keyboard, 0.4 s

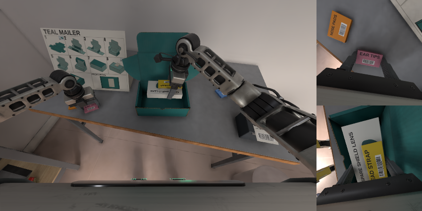R 52 404 366, -21 98 1, 1 0 100, 83. L -356 507 334, -4 99 10, 91 0 42, 68. Base. Head 0 56. Camera 521, 0 83 56, 100 0 0

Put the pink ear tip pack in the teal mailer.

R> d1 f43 x4 L> x4
